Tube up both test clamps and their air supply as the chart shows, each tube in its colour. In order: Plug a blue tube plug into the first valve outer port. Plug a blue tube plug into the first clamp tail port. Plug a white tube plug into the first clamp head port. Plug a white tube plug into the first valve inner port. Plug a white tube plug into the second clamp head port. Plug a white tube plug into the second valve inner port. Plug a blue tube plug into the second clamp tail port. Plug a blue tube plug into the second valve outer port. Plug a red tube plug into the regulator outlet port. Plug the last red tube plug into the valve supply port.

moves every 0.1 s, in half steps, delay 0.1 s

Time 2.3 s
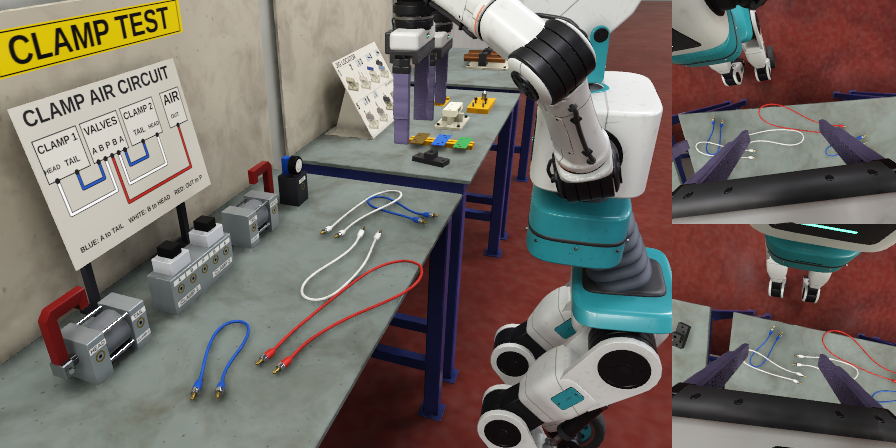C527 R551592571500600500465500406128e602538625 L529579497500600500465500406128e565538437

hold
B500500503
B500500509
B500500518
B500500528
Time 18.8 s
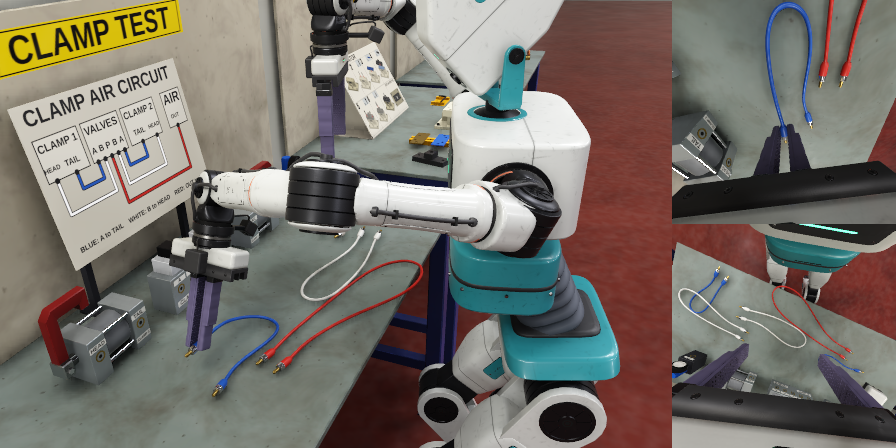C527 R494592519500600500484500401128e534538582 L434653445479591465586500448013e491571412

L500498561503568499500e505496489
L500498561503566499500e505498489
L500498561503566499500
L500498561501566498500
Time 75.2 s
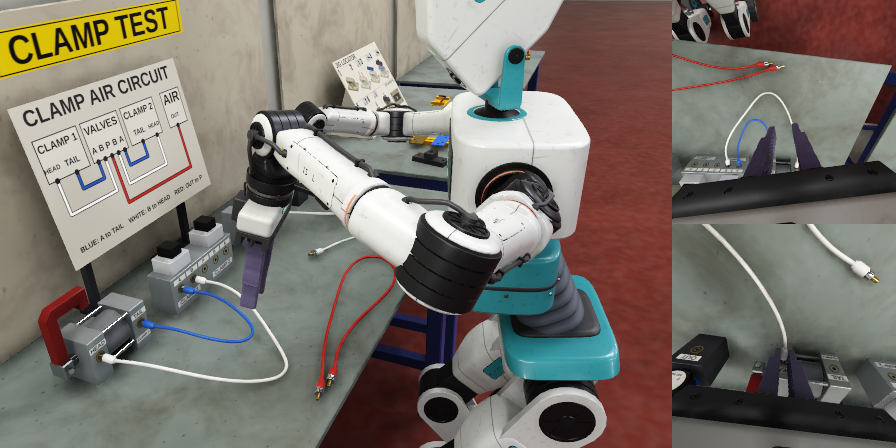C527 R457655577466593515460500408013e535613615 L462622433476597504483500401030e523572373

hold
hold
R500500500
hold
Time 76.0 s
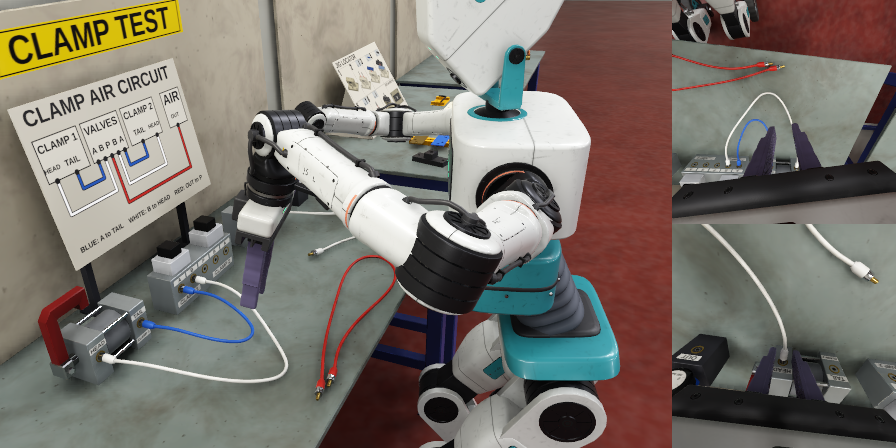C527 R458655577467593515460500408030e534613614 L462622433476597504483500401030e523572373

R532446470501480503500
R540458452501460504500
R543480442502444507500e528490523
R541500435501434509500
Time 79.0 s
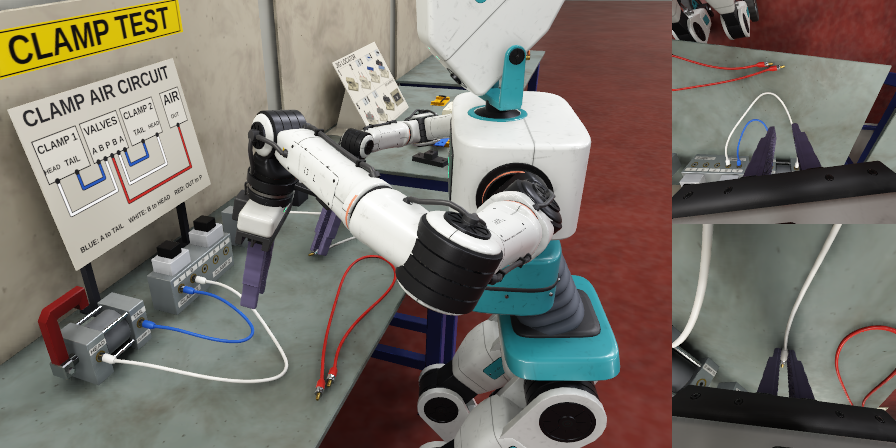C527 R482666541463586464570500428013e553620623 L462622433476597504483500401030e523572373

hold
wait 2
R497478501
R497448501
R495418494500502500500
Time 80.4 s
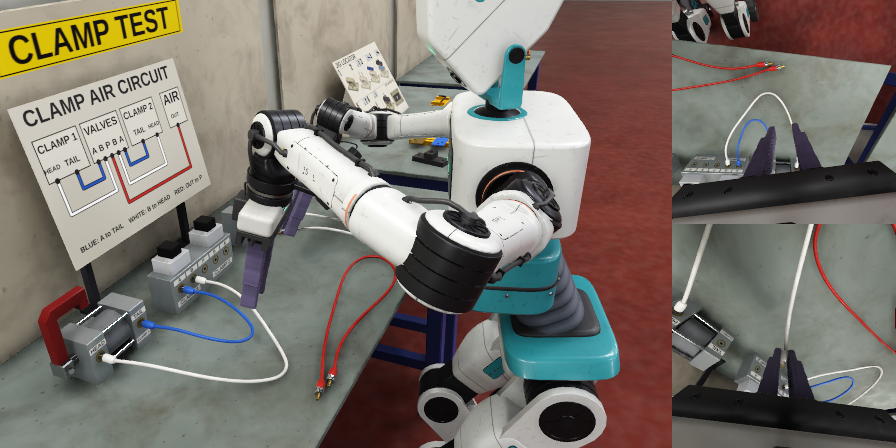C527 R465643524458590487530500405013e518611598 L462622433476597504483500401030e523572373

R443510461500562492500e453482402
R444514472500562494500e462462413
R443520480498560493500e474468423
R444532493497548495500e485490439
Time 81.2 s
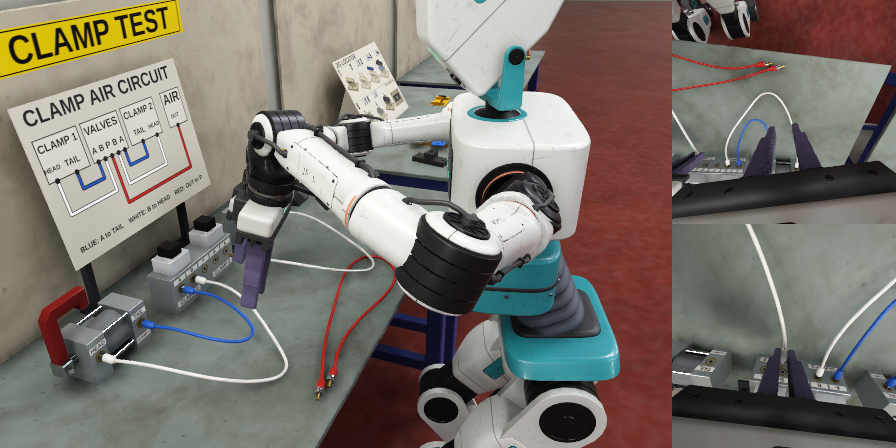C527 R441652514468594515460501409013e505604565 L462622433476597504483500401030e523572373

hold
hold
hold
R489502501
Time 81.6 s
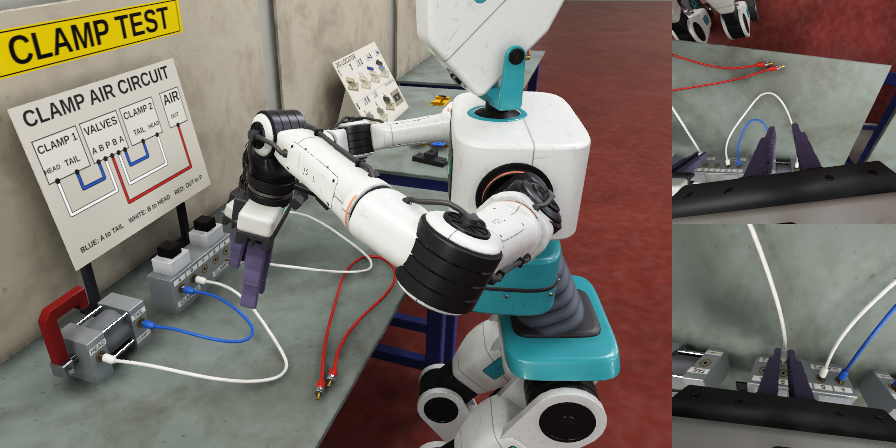C527 R439655515468593515459500409013e505606565 L462622433476597504483500401030e523572373

R479504502
R479502502
R484500503
R488500505
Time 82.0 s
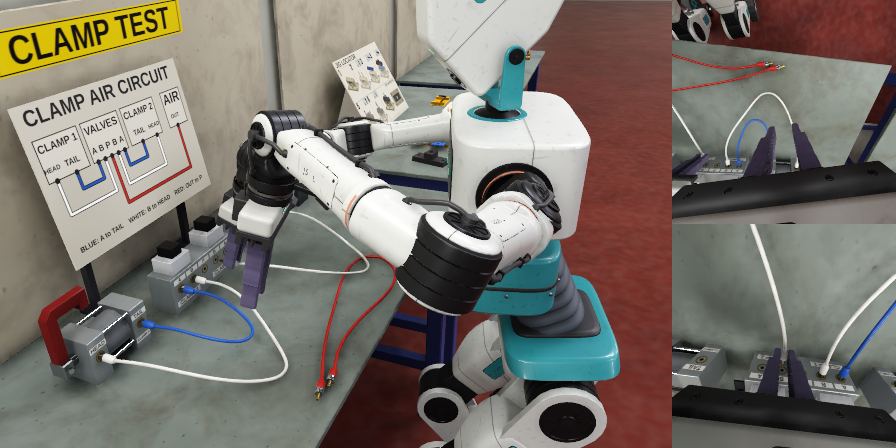C527 R436655516468594515459500409013e505605563 L462622433476597504483500401030e523572373

R488500505
R488500505
R488500505
R486500506
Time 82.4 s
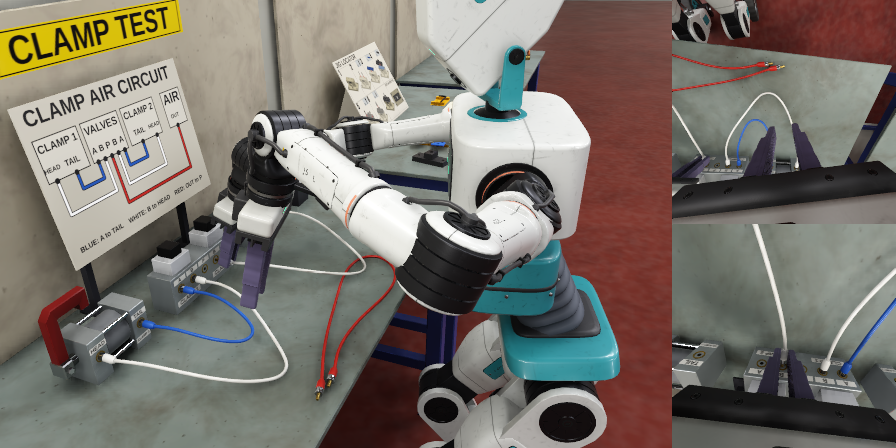C527 R433655517468594515459500409013e505604562 L462622433476597504483500401030e523572373

R481500509
R478500510
R476500511
R477500512
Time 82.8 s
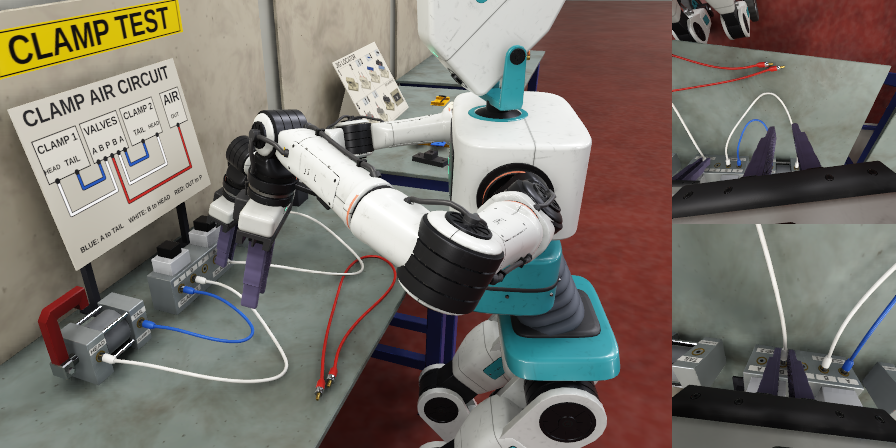C527 R432655517469594514459501409013e504604560 L462622433476597504483500401030e523572373

hold
hold
R495500503
R504500499
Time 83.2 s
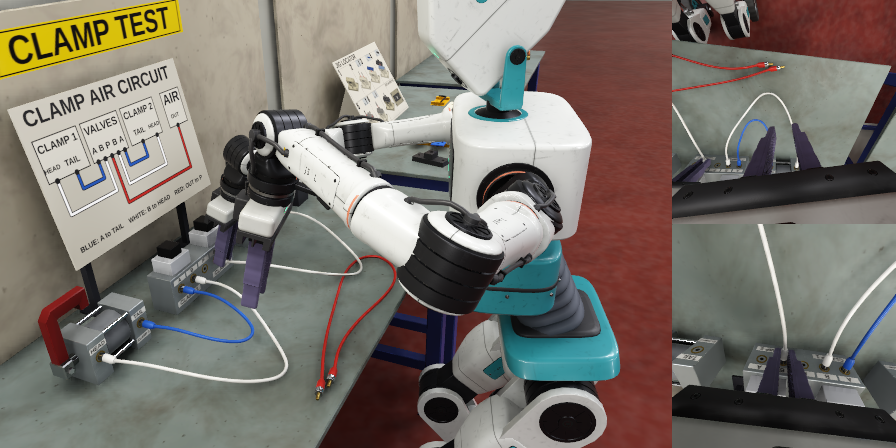C527 R431655518470594514459501409013e504603560 L462622433476597504483500401030e523572373

R507500498
hold
hold
R503500499501500498517
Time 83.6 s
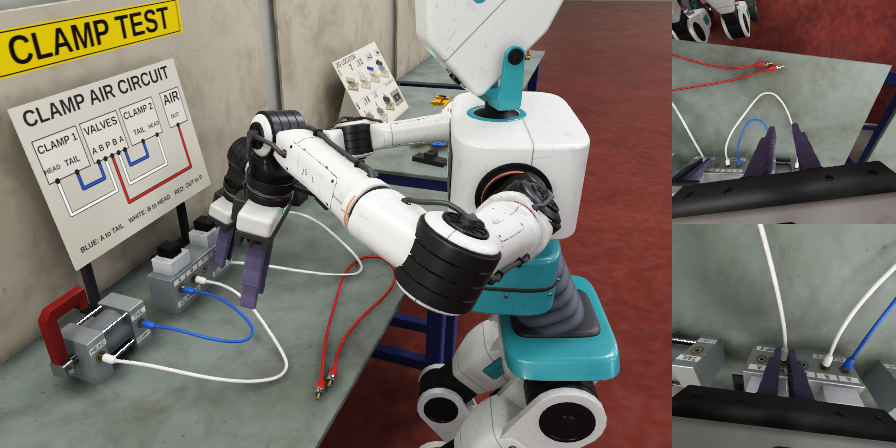C527 R431655518467593514459500409013e504604562 L461622433476597504483500401030e523572373

hold
R502500501
hold
hold
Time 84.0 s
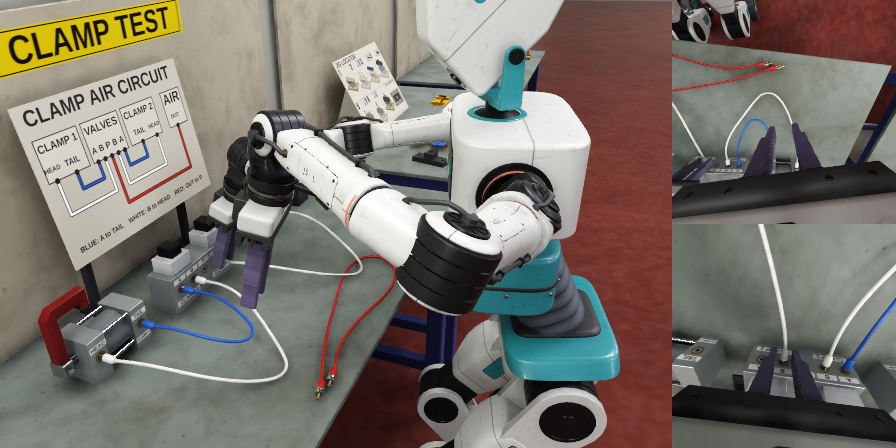C527 R431655518467593515460500409030e504604561 L462622433476597504483500401030e523572373

hold
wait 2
R508472494
R523446493500496500500
R550446507499478502500e506486561
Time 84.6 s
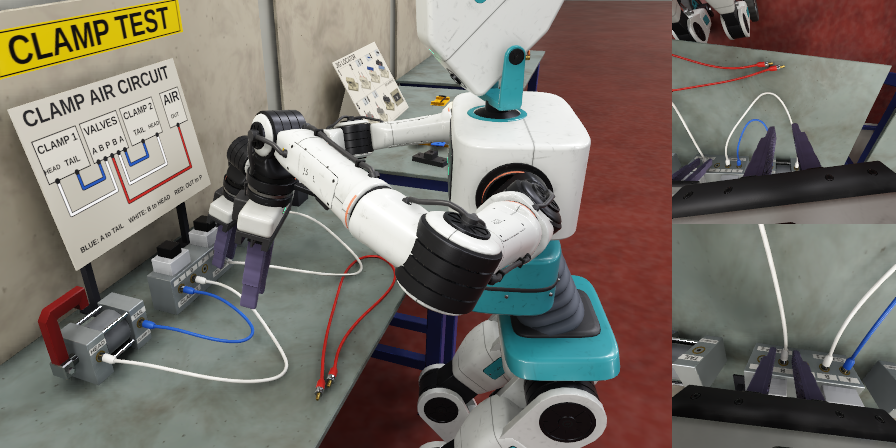C527 R432653518468593515459500409030e504603561 L462622433476597504483500401030e523572373

R573464529499458502500e519504602
R587480544500444500500e534514621
R592492547501438498500 L500500500500498500500
R593500550503434499500
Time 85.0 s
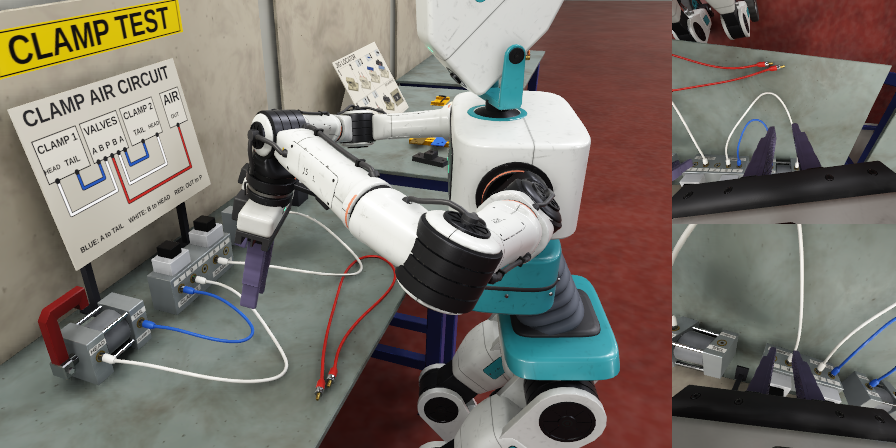C527 R446644522463593505486500401030e508603580 L462622434476597504483500401030e523572373

R595504550500434500500
R595508550500434500500
R595508552500432500500
R593508552501432498500
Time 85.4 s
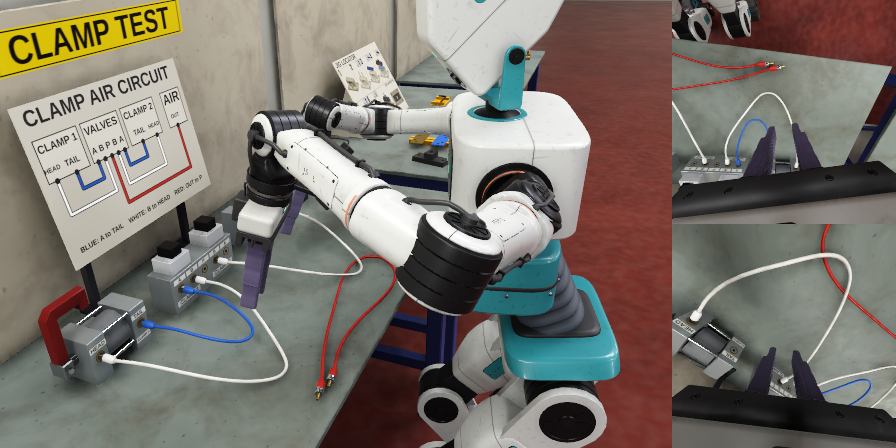C527 R469644535464592485540501408030e528608610 L462622433476597504484500401030e523572373

R595510552501432498500
R595510552498432499500
R595510552498430499500
R594510554498430499500
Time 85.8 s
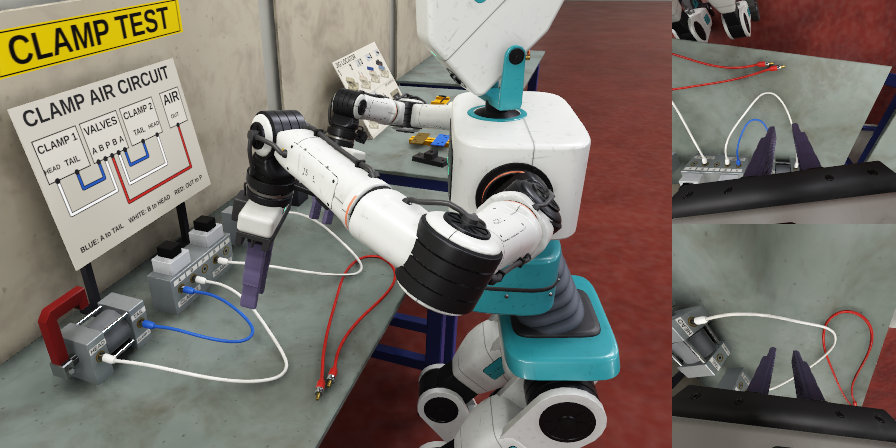C527 R489646546475592469580501440030e551608626 L462622433476597504484500401030e523572373

R594510554499430497500
R597508553499430497500
R597508553498430499500
R596510555498432499500
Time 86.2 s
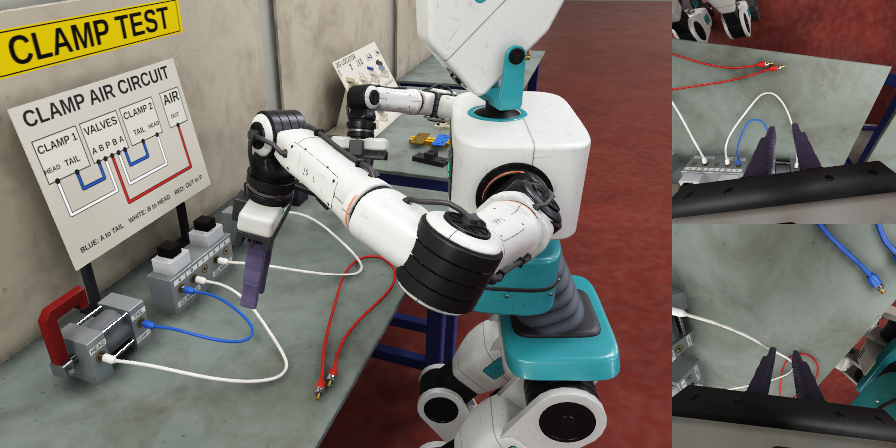C527 R507648556492592460598500481030e567605631 L462622433476597504484500401030e523572373

R596512555499432497500
R596512555499430497500
R595512557499430497500
R590514553499434497500
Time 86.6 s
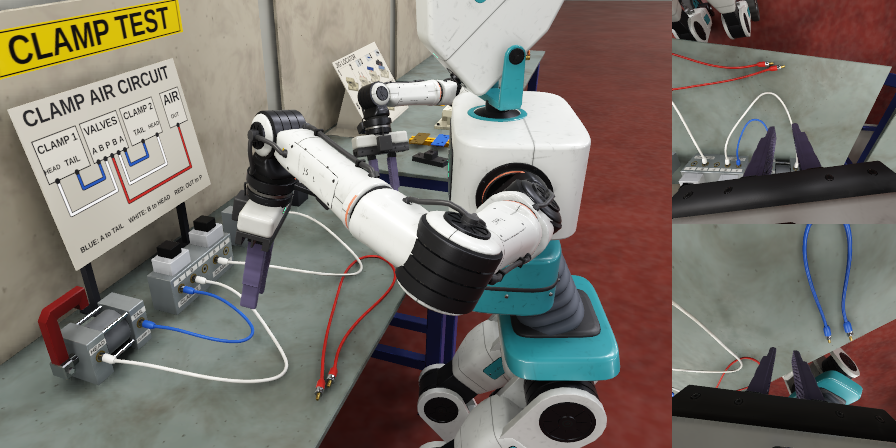C527 R527650568513591460595501532030e583598633 L462622433476597504484500401030e523572373

R578516545499442497500
R552524529499462497500
R524530516501482498500
R508522507
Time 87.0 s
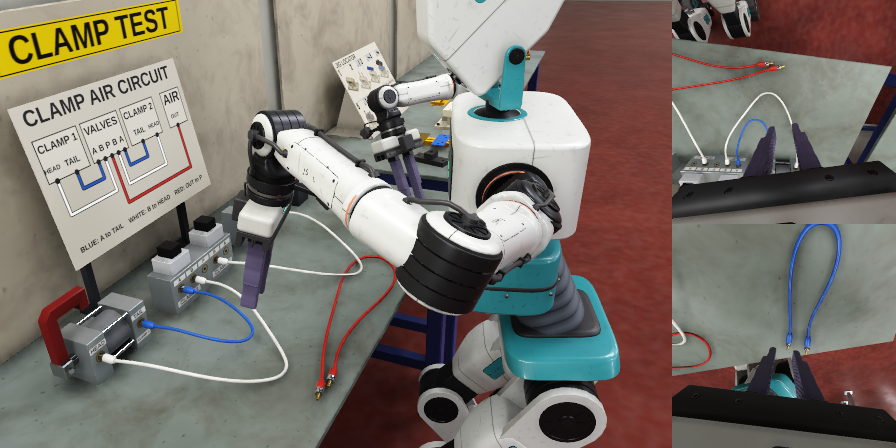C527 R544654578529590468574501567030e592592633 L462622433476597504484500401030e523572373

hold
hold
R500500500
hold
R500510500
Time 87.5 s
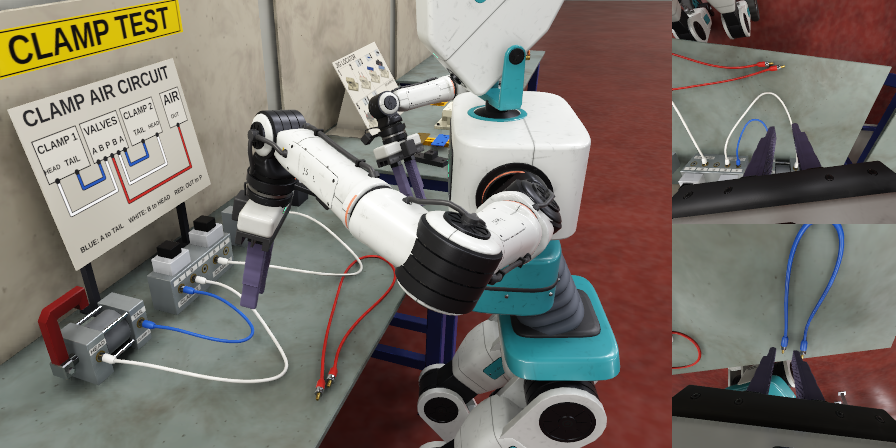C527 R545657579530590469572500569030e592592633 L462622433476597504484500401030e523572373

R500520500
R501532498
R499540497
R500534500
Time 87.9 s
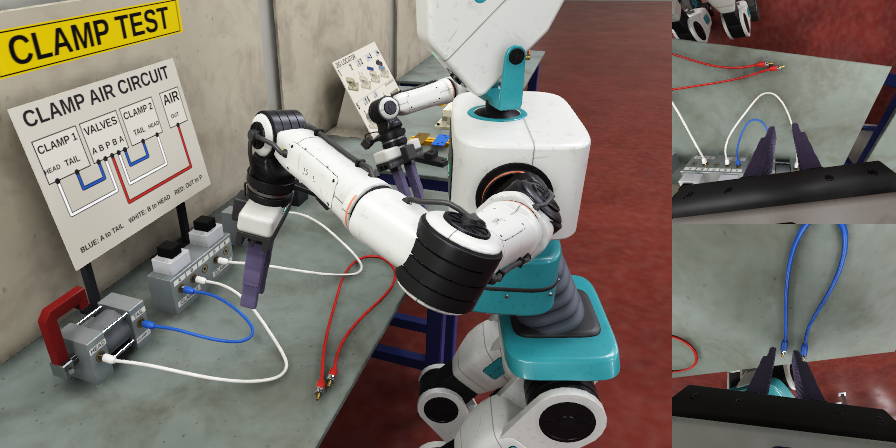C527 R545661578530590469572500569030e592592633 L462622433476597504484500401030e523572373

R500522500
hold
hold
R500502500500500500470
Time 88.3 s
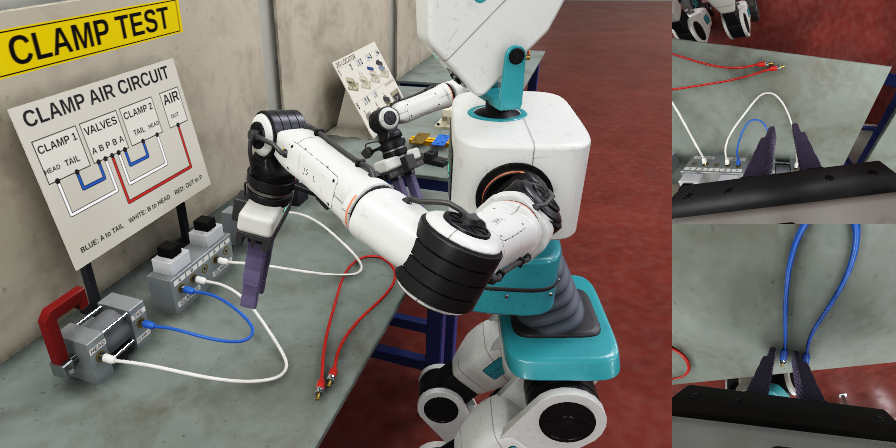C527 R545666578530590469572500569030e591593633 L462622433476597504484500401030e523572373

hold
hold
hold
hold
hold
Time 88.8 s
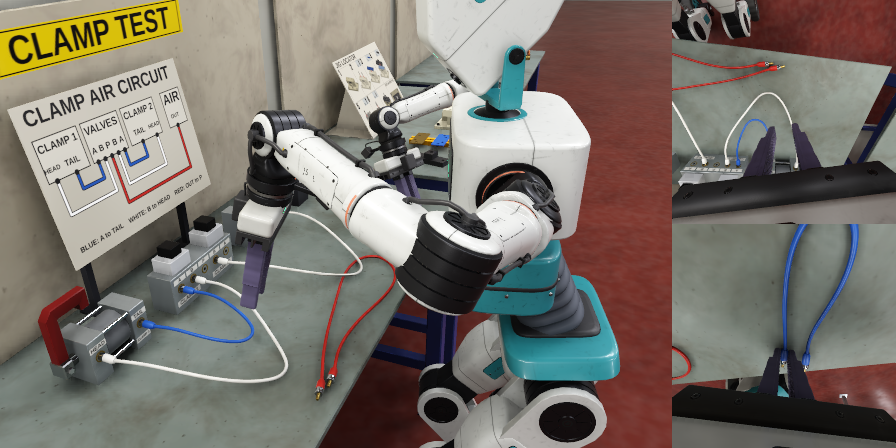C527 R545666578530590468572500569013e591593633 L462622433476597504484500401030e523572373

hold
hold
R500474500
R496450499500504500500
R474446490500526500500
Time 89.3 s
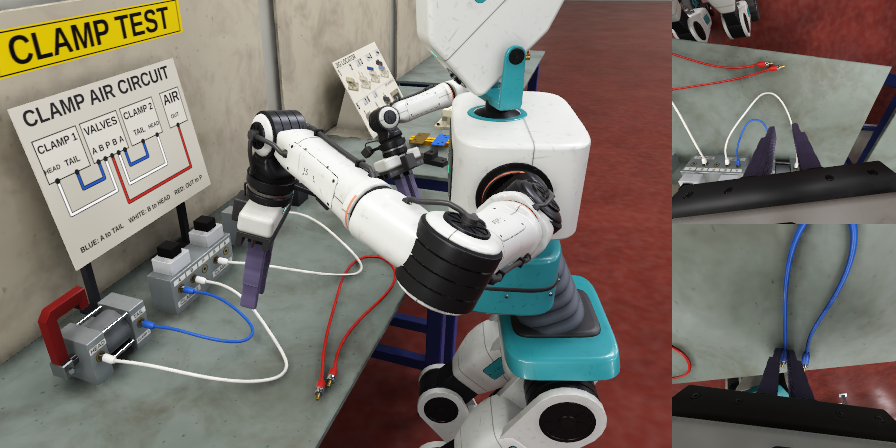C527 R545664578530590469572500569013e591593633 L462622433476597504484500401030e523572373

R448456480500550500500
R432470475500562500500
R429482474502568501500
R427490473502570501500
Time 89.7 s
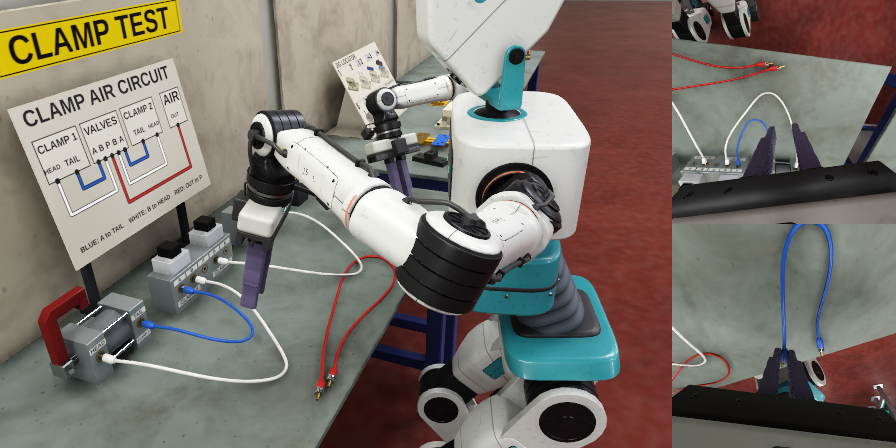C527 R535654575519590462590500543013e590593633 L462622433476597504484500401030e523572373

R426494475501570503500
R428496476501568503500
R429496474502568501500
R427496473502570501500e461522503
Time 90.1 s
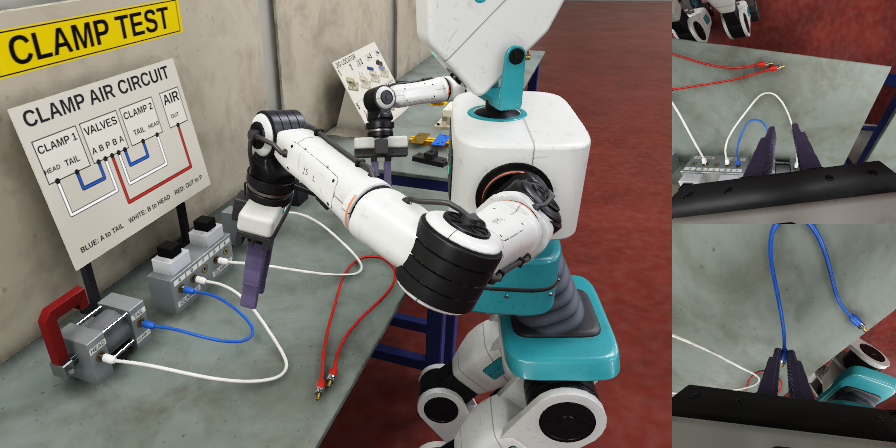C527 R519653569497591459600500492013e587595633 L462622433476597504484500401030e523572373

R426498475502570501500e452524500
R428498476500570500500e442528497
R430500476500570500500e428532490
R430500476503570499500
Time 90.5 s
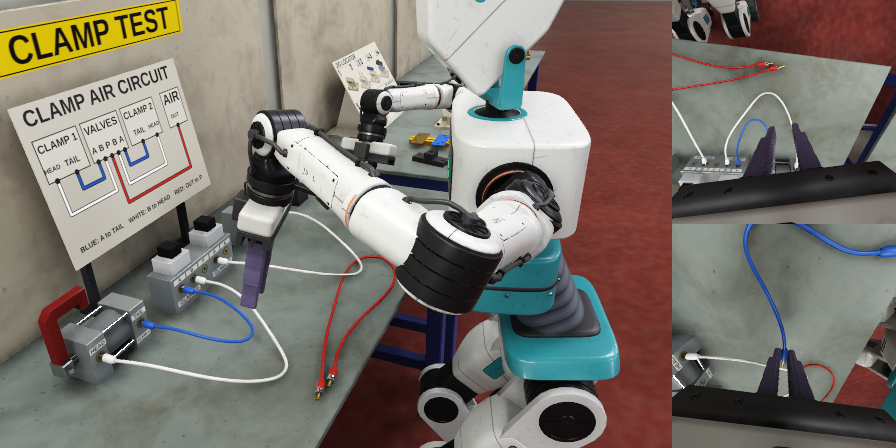C527 R503652563477592467583500444013e576601633 L462622433476597504484500401030e523572373

R428498476503570499500
R428498476501570498500
R430500476500568500500
R429500478500568500500
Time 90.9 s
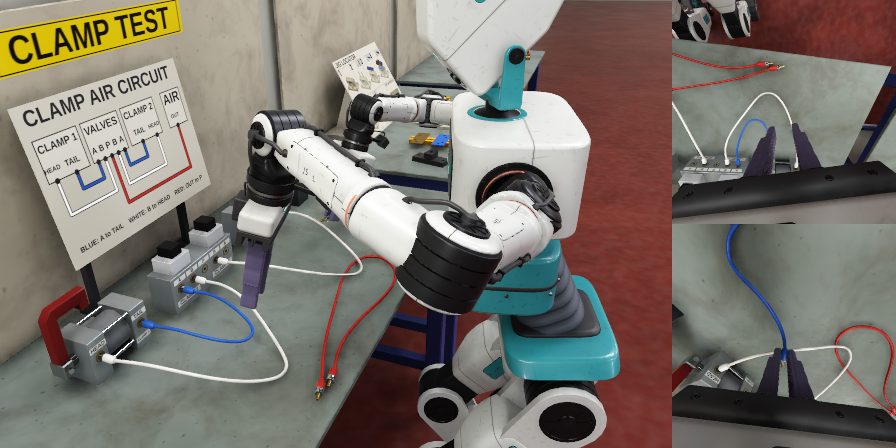C527 R488652558466592484543500410013e555609627 L462622433476597504484500401030e523572373

R427500477501568498500
R425500479501568498500
R427502479500566500500
R429504484500560500500e430490434
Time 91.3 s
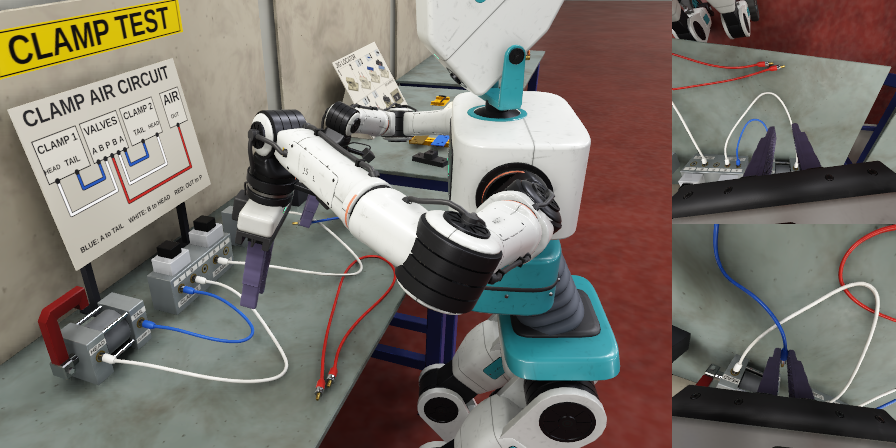C527 R472652553463593503494500400013e532613613 L462622433476597504484500401030e523572373

R433506492500548500500e446474450
R445510502499528502500e471480472
R461512511e492496491
R480508511e503502503
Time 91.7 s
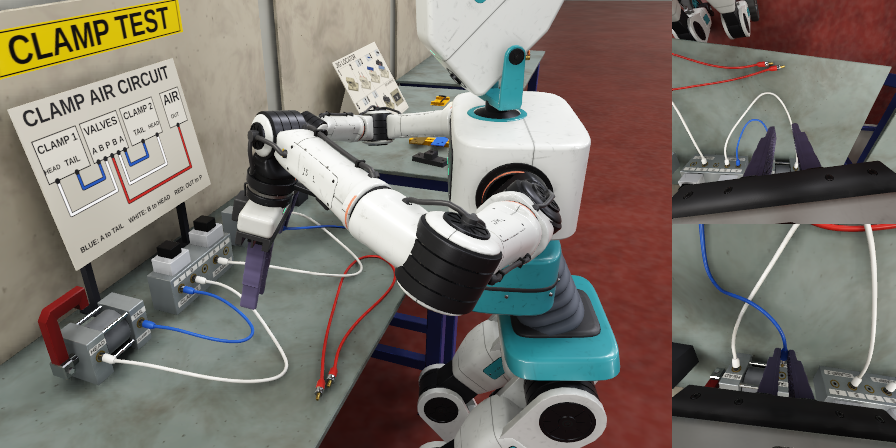C527 R458654551467593516460501409013e520610601 L462622433476597504484500401030e523572373

Re505502506
hold
R500500500
hold
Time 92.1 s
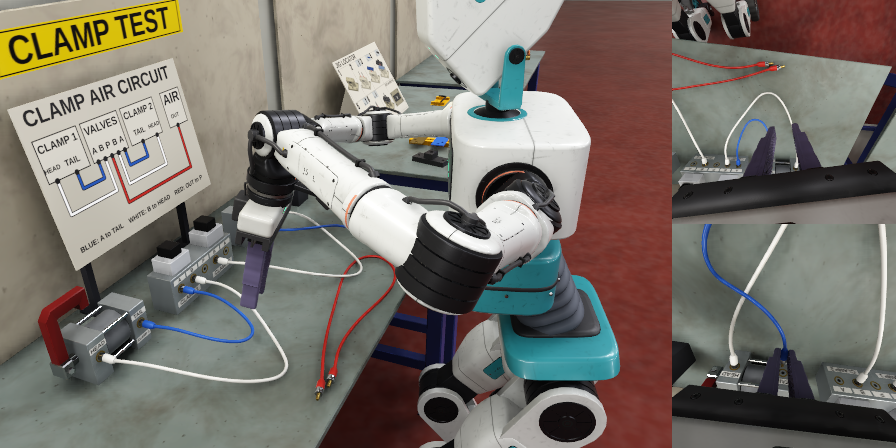C527 R455655552466593515459500409013e520610601 L462622433476597504484500401030e523572373

hold
R489502501
R479504502
R478502504
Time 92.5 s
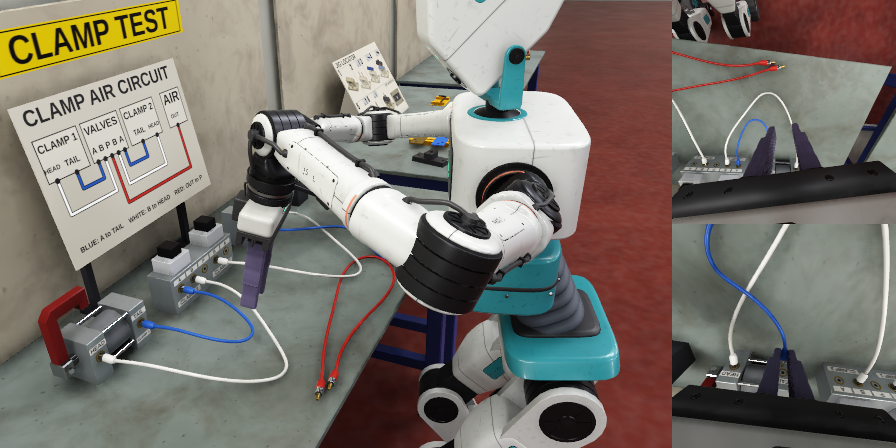C527 R454655552466593515460500409013e520610601 L462622433476597504484500401030e523572373

R484500505
R488500505
R489500503
R488500505
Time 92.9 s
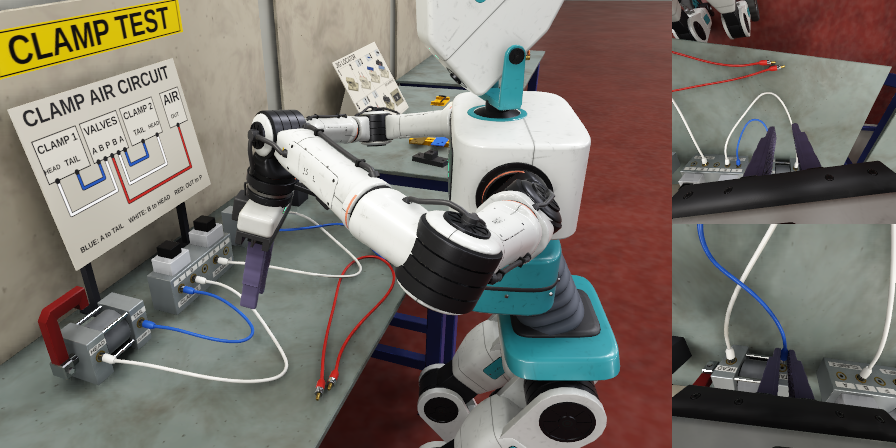C527 R450655553466593515459500409013e519610599 L462622433476597504484500401030e523572373

R488500505
R486500506
R481500509
R478500510
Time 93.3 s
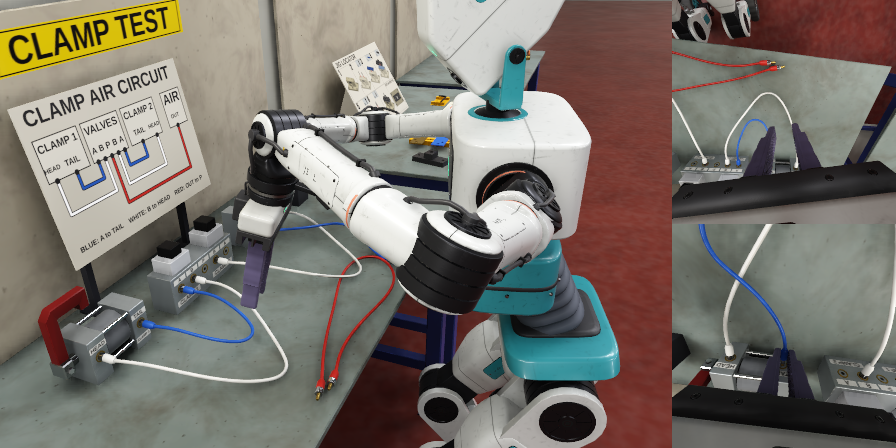C527 R449655554467593515459500409013e519610599 L462622433476597504484500401030e523572373

R476500511
R477500512
hold
hold
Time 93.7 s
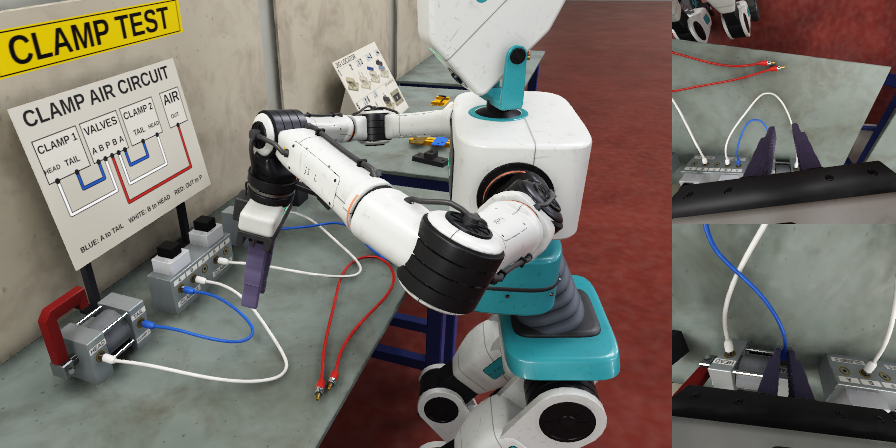C527 R447655554468594515460501408013e518609598 L462622433476597504484500401030e523572373

R495500503
R503500499
R505500497
hold
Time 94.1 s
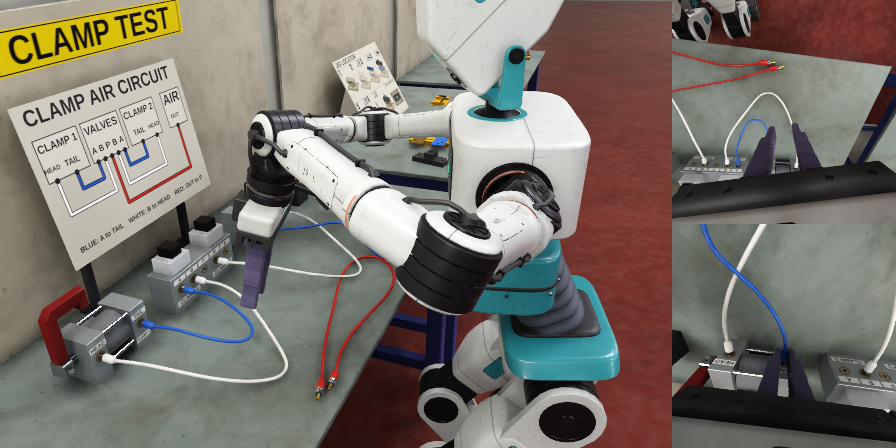C527 R447655554467593515459500409013e518610599 L462622433476597504484500401030e523572373

hold
hold
R503498499499500497517
hold
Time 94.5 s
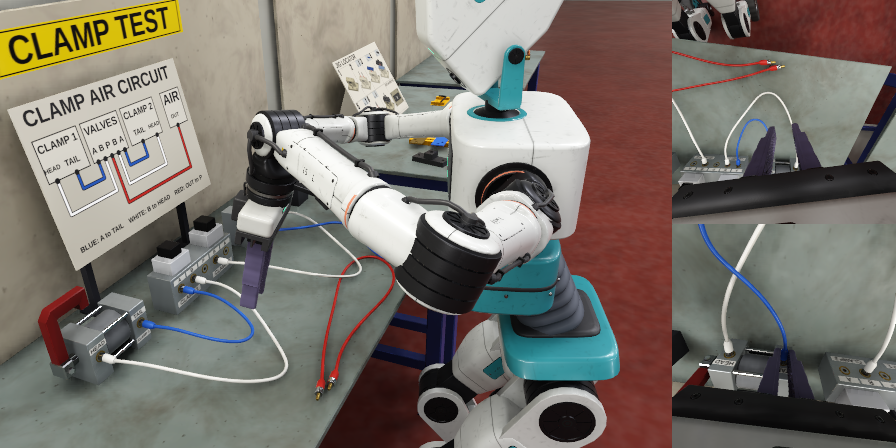C527 R447655554466593515459500409013e519610599 L462622433476597504484500401030e523572373

R502500501500500500500
hold
hold
R500500500
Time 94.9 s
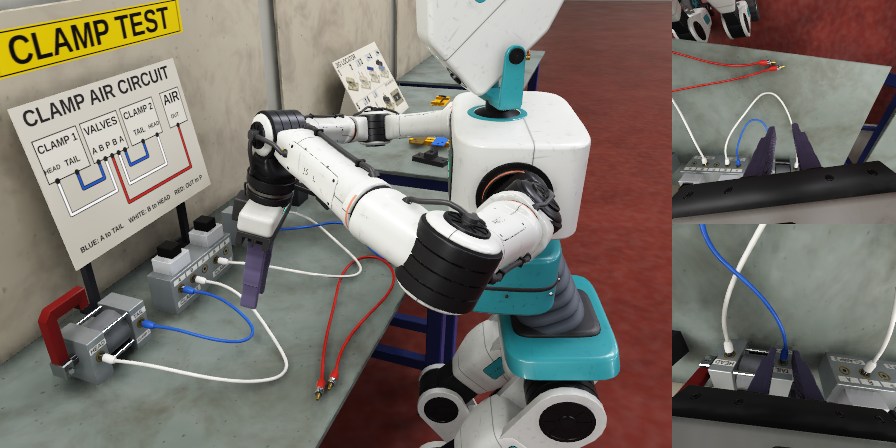C527 R447655554466593515459500409030e519610599 L462622433476597504484500401030e523572373

R500500500
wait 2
R509472497
R522448490500496500500e500472508
R546446481500472500500
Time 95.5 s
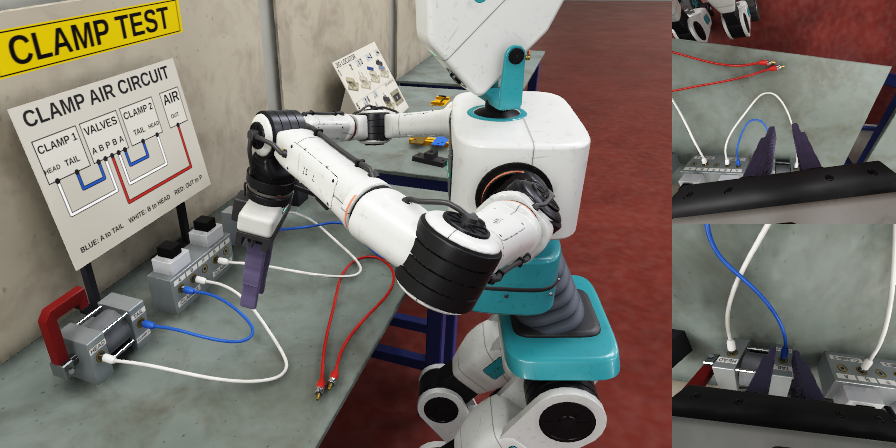C527 R448651554466593515460500408030e518609599 L462622433476597504484500401030e523572373

R564462476502446501500
R571478474499430502500
R573492473499424502500
R573502473500422500500
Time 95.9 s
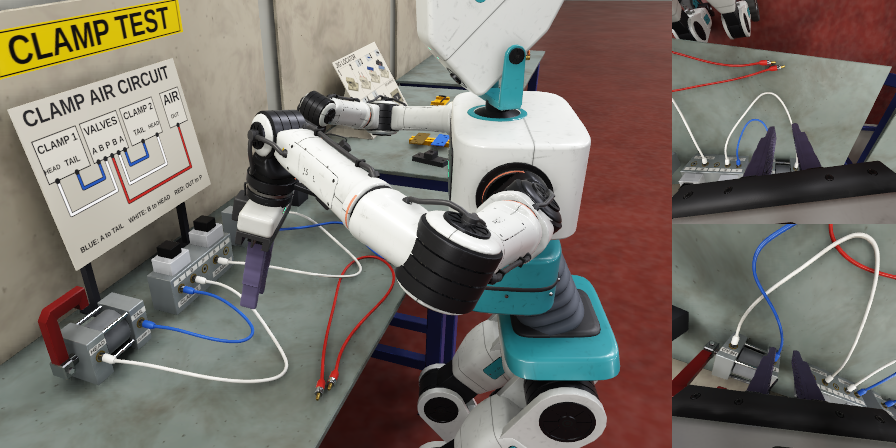C527 R462644549461592500500500400030e524606607 L462622433476597504484500401030e523572373

R573506474500420500500
R573508474498420499500
R573508474497420501500
R571508474497422501500
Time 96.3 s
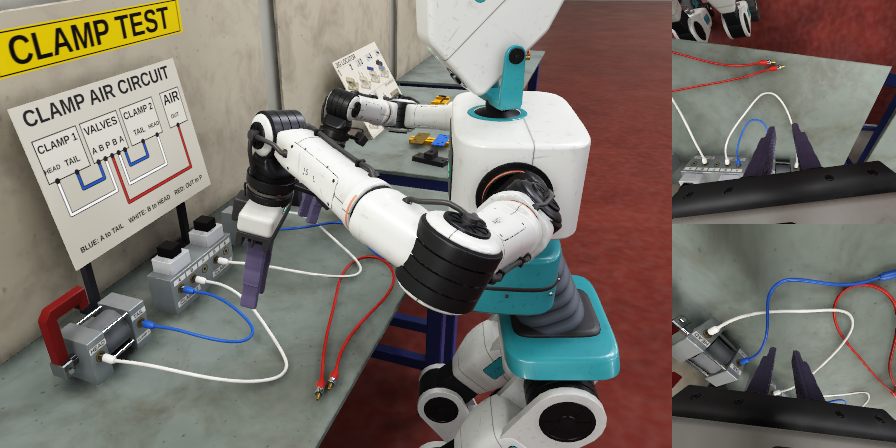C527 R478645543467592478556500417030e536608617 L462622433476597504484500401030e523572373

R571508474498422499500
R571510474498420499500
R570510476497420501500e518502510
R570510476497422501500
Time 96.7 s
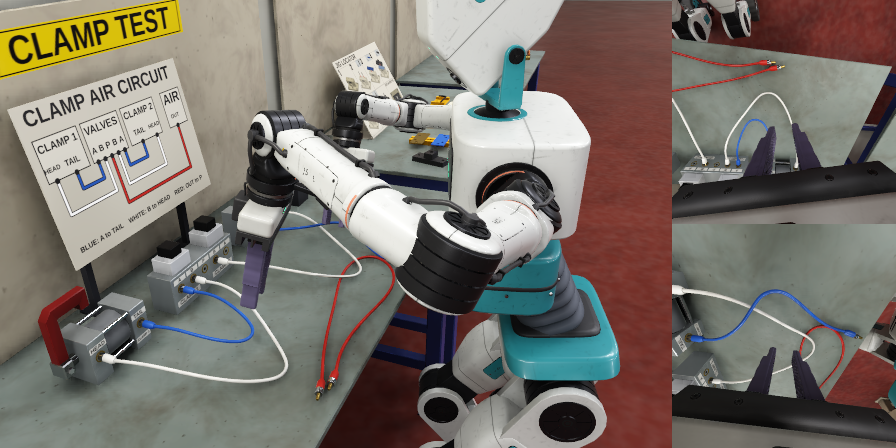C527 R496647537487591461595500470030e545610622 L462622433476597504484500401030e523572373

R570510476498422499500
R572510476497420497500
R572510478496420499500
R572512476498422499500
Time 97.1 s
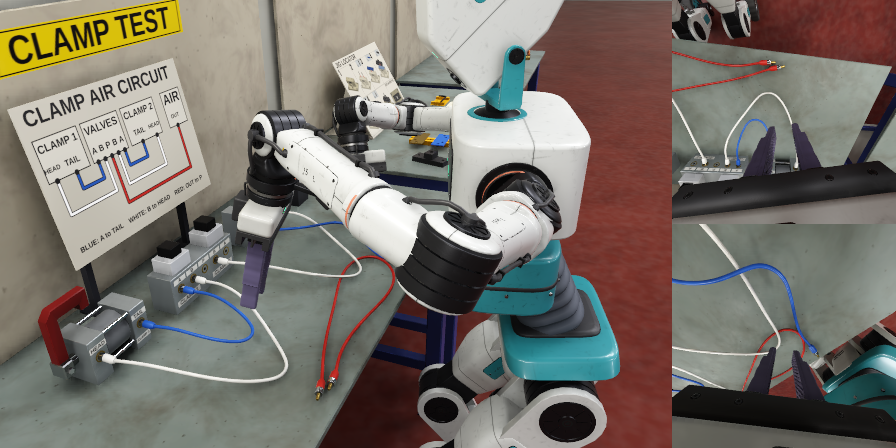C527 R509649533509590458598500522030e543612621 L462622433476597504484500401030e523572373

R570514478499424497500
R563514478499428497500
R556518482499438497500
R536524490498460499500
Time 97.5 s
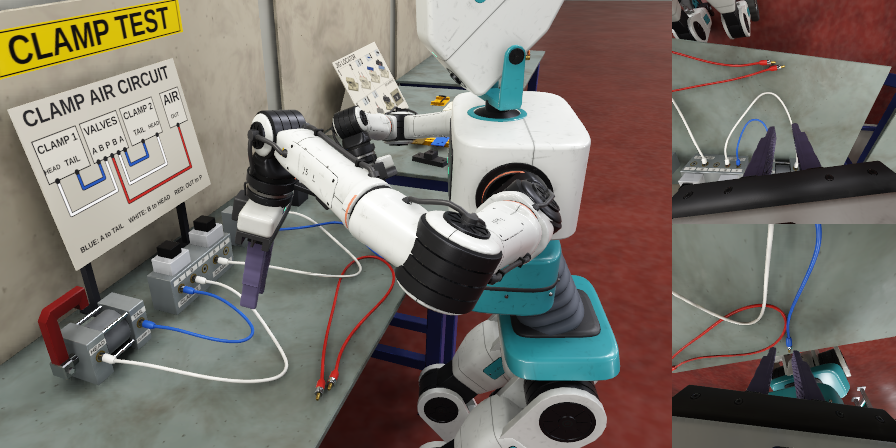C527 R524652528531590468571500570030e535616614 L462622433476597504484500401030e523572373

R516530497500482500500
R505520497500494500500
hold
hold
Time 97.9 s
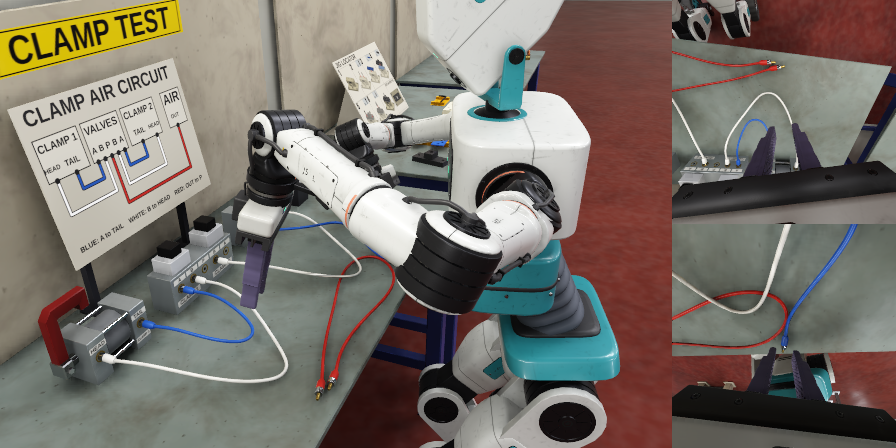C527 R528657527536589473561500579030e533619611 L462622433476597504484500401030e523572373

hold
R489500515500500500514
R478502531
R468506542
R463506551
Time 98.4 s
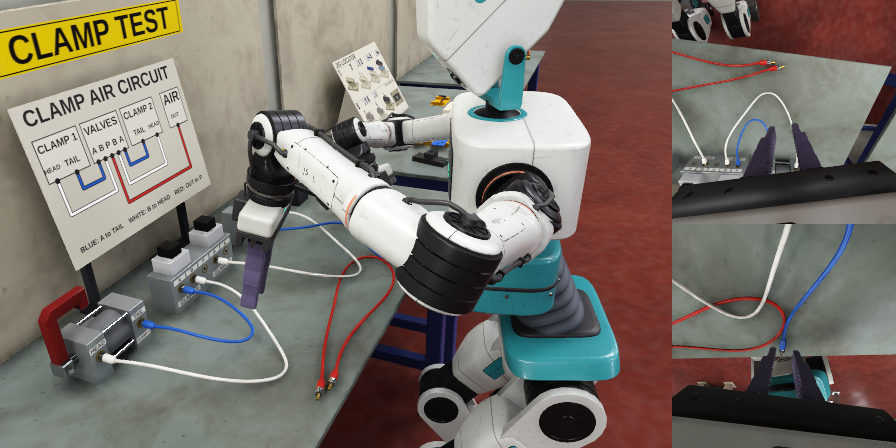C527 R525657530536589473561500579030e534619613 L462622433476597504484500401030e523572373

R459508557
R459512557
R467524544e517494514
R478534531
